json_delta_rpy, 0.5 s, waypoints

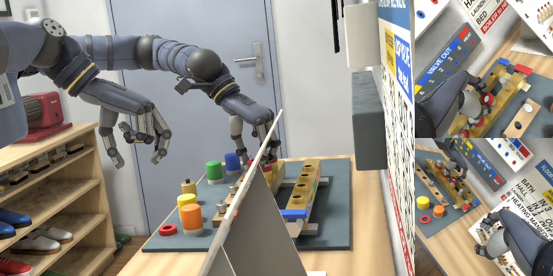R 458 -220 214, 0 1 -100, 98 20 0, 40, tips 15 19 124, 24 74 125, 7 74 125, -10 40 66, -22 39 59. L 628 23 126, 2 -1 -100, -86 50 -3, 27, tips 16 -24 125, 24 -65 126, 6 -66 125, -10 -43 56, -22 -41 51. Base. Camera 688 -990 399, -15 97 -21, 98 12 -14

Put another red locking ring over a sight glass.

{"right": {"position": {"x": 0.6, "y": 0.3, "z": 0.0}, "grip": 0.43, "thumb": {"thumb_x": -0.8, "thumb_y": -0.3, "thumb_z": -0.8}, "index": {"index_x": -0.1, "index_y": 0.2, "index_z": -0.1}, "middle": {"middle_x": 0.0, "middle_y": -0.2, "middle_z": -0.4}, "ring": {"ring_x": -0.1, "ring_y": 0.3, "ring_z": 0.0}, "little": {"little_x": 0.3, "little_y": -0.1, "little_z": 0.0}}, "left": {"position": {"x": 0.1, "y": 0.2, "z": -31.1}, "grip": 0.13, "thumb": {"thumb_x": 0.9, "thumb_y": -10.1, "thumb_z": -2.0}, "index": {"index_x": -0.9, "index_y": 5.3, "index_z": -1.2}, "middle": {"middle_x": -0.2, "middle_y": 5.2, "middle_z": -1.5}, "ring": {"ring_x": -0.2, "ring_y": -0.3, "ring_z": -0.2}, "little": {"little_x": 0.4, "little_y": 0.0, "little_z": 0.0}}, "base": {"forward": 0.3, "left": 0.0, "turn_left": 0.0}}
